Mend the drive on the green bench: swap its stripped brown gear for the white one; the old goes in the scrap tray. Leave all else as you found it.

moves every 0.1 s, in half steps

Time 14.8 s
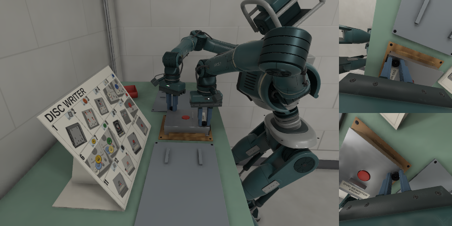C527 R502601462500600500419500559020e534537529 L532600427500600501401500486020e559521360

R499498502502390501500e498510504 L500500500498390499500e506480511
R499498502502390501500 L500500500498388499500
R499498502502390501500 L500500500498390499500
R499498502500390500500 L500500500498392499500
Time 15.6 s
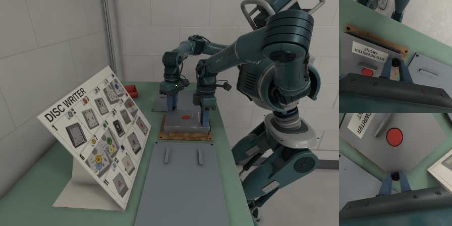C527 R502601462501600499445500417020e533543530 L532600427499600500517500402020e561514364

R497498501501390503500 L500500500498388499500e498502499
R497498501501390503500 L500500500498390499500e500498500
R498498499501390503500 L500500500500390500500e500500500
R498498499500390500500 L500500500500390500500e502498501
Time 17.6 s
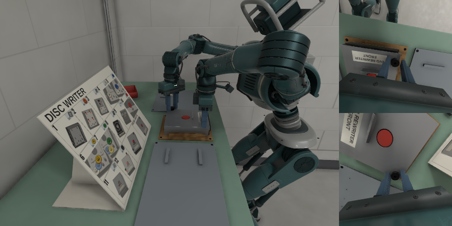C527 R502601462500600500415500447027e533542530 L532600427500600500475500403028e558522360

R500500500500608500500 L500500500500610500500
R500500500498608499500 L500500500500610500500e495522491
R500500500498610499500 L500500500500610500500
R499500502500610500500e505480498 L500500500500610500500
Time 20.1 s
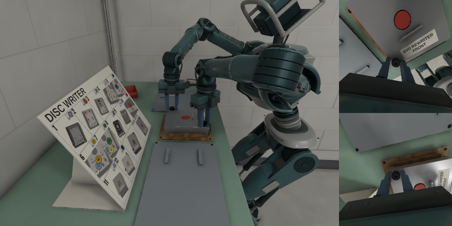C527 R502601462500600501600500501026e540524522 L532600427500600500573500568024e556529357

R500500500500392500500 L500500500500390500500e505488504
R499500502500390500500 L498500499500388500500
R499500502500388500500 L498500499498388499500
R497500501502388501500 L498500499498388499500e504486506
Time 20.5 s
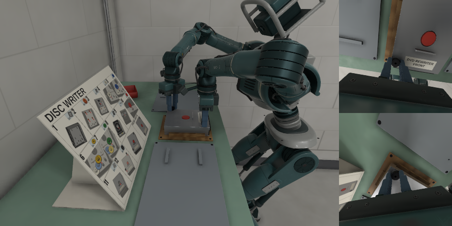C527 R502601462500600500569500573021e538529525 L533600427500600500501500600021e557526358

R497500501502390501490 L498500499498390499490
R497500501500390500500 L498500499499390502500
R497500501500392500500 L498500499497390501500
R497500501499392502500 L498500499498390499500e503482508
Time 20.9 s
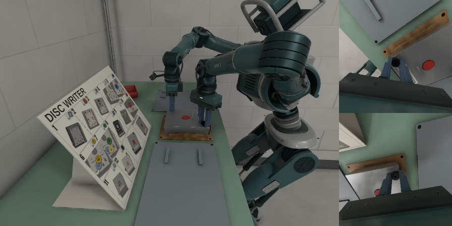C527 R502601462500600500495500600020e536533528 L533600427500600500429500570021e558522360

R498500499499390502500 L498500499498388499500
R498500499499390502500 L499500497498388499500
R498500499502390501500e497510501 L499500497498390499500
R498500499502390501500 L499500497498390499500
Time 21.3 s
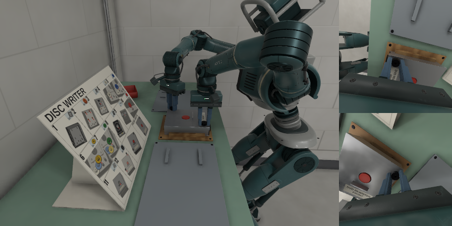C527 R502601462500600500425500566021e534537529 L532600427500600501400500497021e560518362

R498500499499388502500 L501500498498388499500
R498500499499390502500 L500500500498390499500e505480513
R498500499501390503500 L500500500499390497500e501496503
R498500499502390501500 L501500498501390498500e502498501
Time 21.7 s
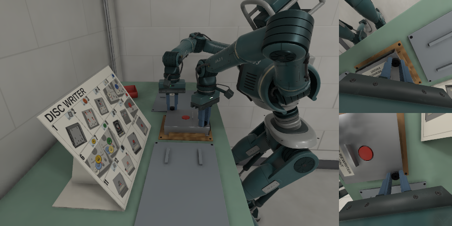C527 R502601462500600499400500491021e534540530 L532600427500600500433500425021e561514364

R498500499502390501500 L501500498500390500500e501500498
R500500500499390502500 L500500500500390500500e500498500
R500500500499390502500 L500500500500388500500e498504499
R500500500500390500500 L502500501498388499500e500500500
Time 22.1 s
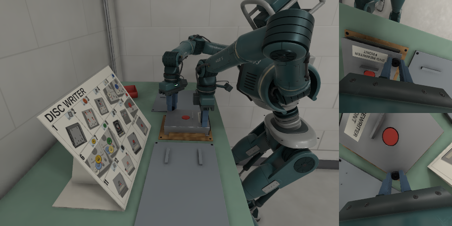C527 R502601462500600499437500423021e533543530 L532600427499600500508500400021e561514364

R500500500502390501500 L502500501499388497500e498502499
R500500500502390501500 L500500500500390500500e501496503
R500500500500388500500 L500500500500388500500e500500500
R500498500500390500500 L500500500498390499500
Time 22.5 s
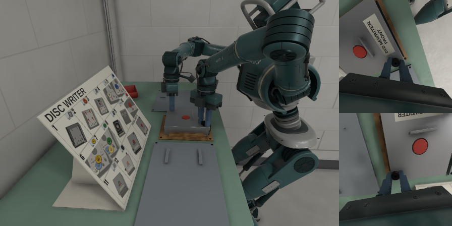C527 R502601462501600500512500401020e532545530 L532600427500600500578500437021e561514364

R500498500500390500500 L500500500498390499500e505480513
R502500501500396500500 L500500500500396500500
R500500500500436500500 L500500500500434500500
R500500500500476500500
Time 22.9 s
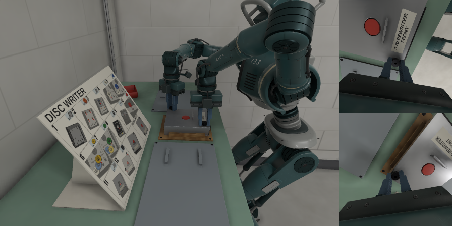C527 R502601462501600500570499428020e532547530 L533600427500600500600500497021e562510367

hold
hold
R500500500500544500510 L500500500500544500510
R500500500500588500507 L500500500500590500507
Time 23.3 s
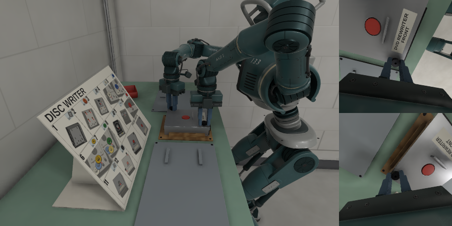C527 R502601462501600500564499424025e532547530 L532600427500600500600500491021e562510367

R500500500500608500500 L500500500500610500500
R500498500500610500500 L500500500500610500500
R500498500500610500500e503482499 L500500500500610500500e490530480
R500500500500612500500 L500500500500612500500
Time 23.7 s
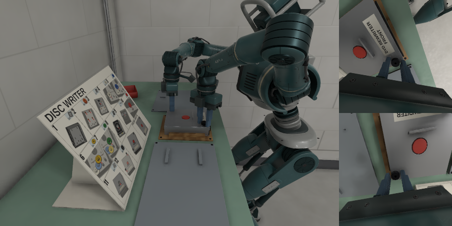C527 R502601462500600500491500400027e533545530 L532600427500600500562500422028e560516363

R500502500500610500500 L500500500500610500500
R502500501498608499500 L500500500500608500500
R500500500498612499500 L500500500500612500500e493528486
R500500500498610499500 L500500500501610498500
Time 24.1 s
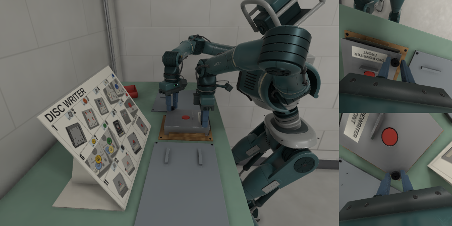C527 R502601462500600499422500438027e533542530 L532600427499600500486500401028e558521360

R500500500500610500500 L500500500501610498500
R500500500500610500500 L500500500502610501500
R501500498500610500500e505480494 L500500500502612501500
R500500500500610500500 L500500500500610500500
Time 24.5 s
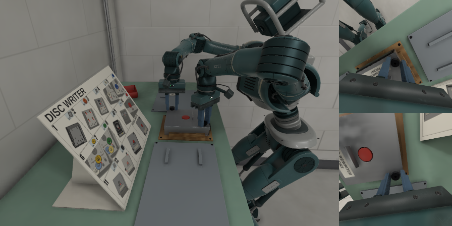C527 R502601462500600500400500504027e534539529 L532600427500600501425500434028e558525358

R500498500500610500500 L500500500500610500500e492520494
R499500502498612499500 L500500500500612500500
R500500500498610499500 L500500500500610500500
R500500500500610500500 L500500500502608501500
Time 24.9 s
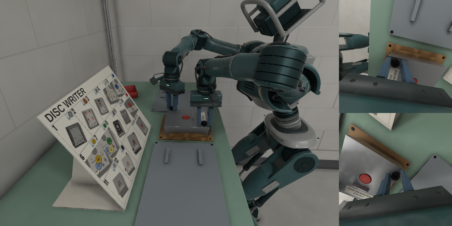C527 R502601462500600500442500581027e535536529 L532600427500600500402500519028e556529357

R500500500500608500500 L500500500502608501500
R500500500500610500500 L500500500500610500500
R500500500500610500500e510476489 L500500500500612500500
R499500502500608500500 L500500500500610500500
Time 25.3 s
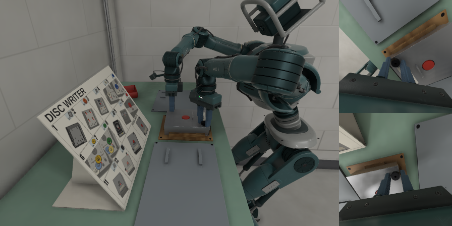C527 R502601462500600500518500598027e536532527 L532600427500600500445500584028e556530357

R500500500500610500500 L500500500502610501500e504490502
R500500500498612499500 L500500500502612501500
R500500500498610499500 L500500500500610500500
R500500500500610500500 L500500500500610500500
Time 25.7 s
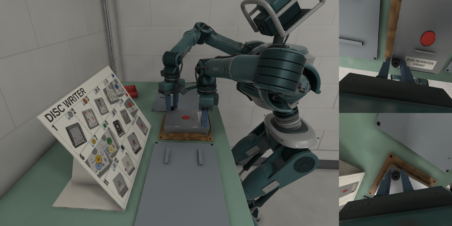C527 R502601462500600500584500555027e538527525 L533600427500600500523500597028e556530357

R500500500500608500500 L498500499500610500500
R500498500500602500500 L500500500502604501500
R500500500500566500500 L500500500502566501500
L500500500500524500500
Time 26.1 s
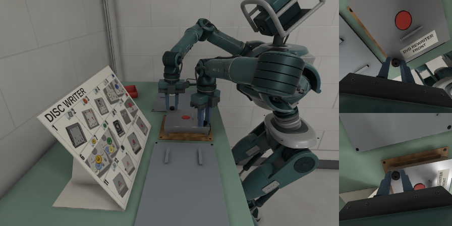C527 R502601462500600500600500491027e540524522 L532600427500600500579500561028e556531356

hold
hold
R500500500500456500487 L500500500500454500487e501502498
R500500500500410500500 L500500500500410500500
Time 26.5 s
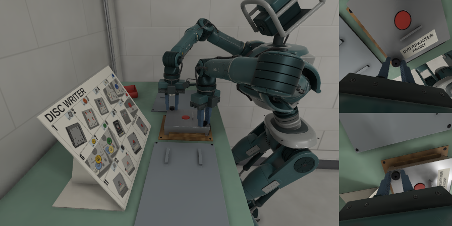C527 R502601462500600500600500501025e540524523 L532600427500600500572500569024e555531356

R500500500500390500500 L500500500500390500500
R499500502500390500500 L500500500500390500500
R499500502502390501500 L500500500498388499500e503488504
R499500502502390501500 L500500500498390499500
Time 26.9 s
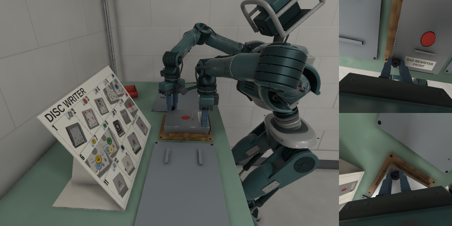C527 R502601462500600500569500572020e537529526 L533600427500600500501500600021e556528357

R497500501500388500490e493516510 L498500499498390499490
R497500501500390500500 L498500499498390499500
R498500499502390501500 L498500499498390499500e503486504
R498500499502390501500 L500500500498388499500
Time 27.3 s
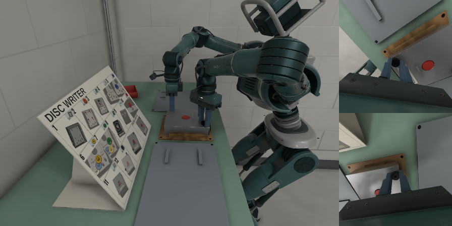C527 R502601462500600500495500600020e536533527 L532600427500600500428500570021e557525358

R498500499500390500500 L500500500498390499500
R498500499500390500500 L500500500498390499500
R500500500499390502500 L500500500498390499500
R500500500499390502500 L498500499498390499500e505482509
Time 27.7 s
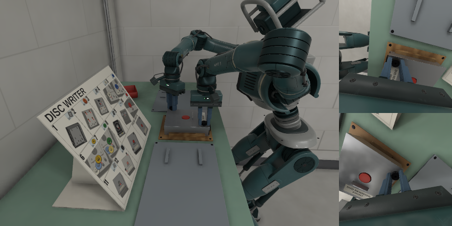C527 R502601462500600500425500566020e534537529 L532600427500600500400500497021e559521360

R500500500500388500500 L500500500498388499500
R500500500502390501500 L500500500500390500500
R500500500502390501500 L500500500500390500500
R500500500502390501500 L500500500498390499500
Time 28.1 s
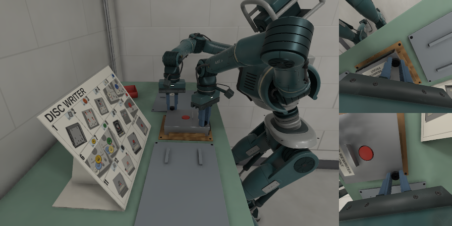C527 R502601462500600500400500491020e533541530 L532600427500600500434500425021e560516363

R500500500500390500500e497506501 L500500500498390499500e506482511
R500500500500388500500 L500500500500390500500e502498501
R500500500499390502500 L500500500500392500500e500500500
R500500500499390502500 L500500500498390499500e498500499
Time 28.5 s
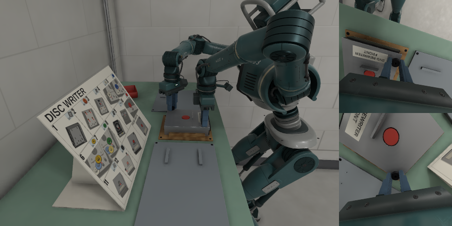C527 R502601462501600499438500422020e533543530 L532600427500600500508500400021e561514364

R500500500502392501500 L500500500500390500500e500498500
R500500500502390501500 L500500500500390500500e500502500
R500500500500388500500 L500500500498388499500e499498502
R500500500500390500500 L500500500498390499500e498502499
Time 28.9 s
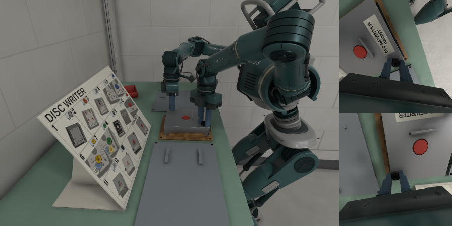C527 R502601462501600500514500401020e532545530 L532600427500600500578500437021e561514364

R500500500500390500500 L500500500498390499500
R500500500500398500500 L500500500500398500500
R500500500499434502500 L500500500500434500500
R500500500500474500500 L500500500500474500500
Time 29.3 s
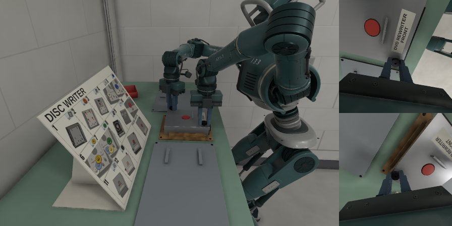C527 R502601462501600500572499431020e532547530 L532600427500600500600500499021e562511367

hold
hold
R500500500500546500510 L500500500500546500510e493518486
R500500500500590500508 L500500500500590500507
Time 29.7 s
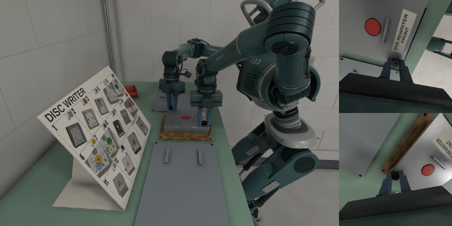C527 R502601462501600500572499430020e532547530 L532600427500600500600500498021e562512366

R500500500500608500500 L500500500501608498500
R500498500500610500500 L500500500500610500500
R500498500498610499500 L498500499500610500500
R501500498498610499500 L500500500500610500500e491530482
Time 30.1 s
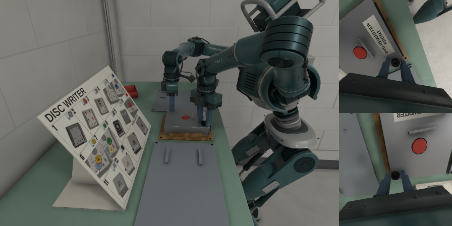C527 R502600462500600500490500400028e532545530 L532600427500600500561500421028e560517362

R500502500500608500500 L500500500502610501500
R500500500500610500500e504484497 L501502498502612501500
R500498500498610499500 L500500500500610500500
R500500500498610499500 L500500500500610500500
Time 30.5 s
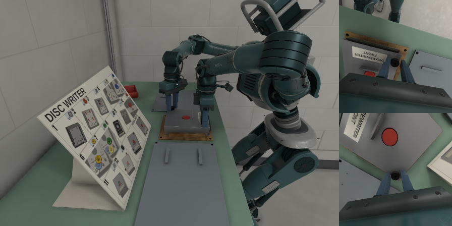C527 R502600462500600500422500438028e533542530 L532600427500600500485500401028e558523359

R500500500498610499500 L500500500500608500500
R500500500500612500500 L500502500500610500500e493520492
R500500500500610500500 L500500500500610500500
R500500500498610499500 L500500500500612500500
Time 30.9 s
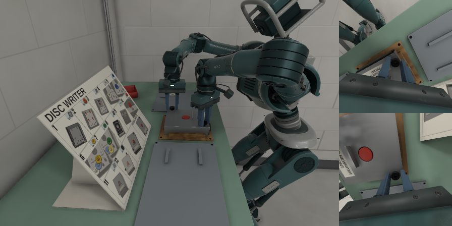C527 R502600462500600500400500503028e534540530 L532600427500600500425500434028e557526358

R500500500498610499500e506480496 L500500500500610500500e494518493
R500500500498610499500 L500500500500610500500
R500500500500610500500 L500500500500610500500
R499500502500610500500 L500500500502610501500
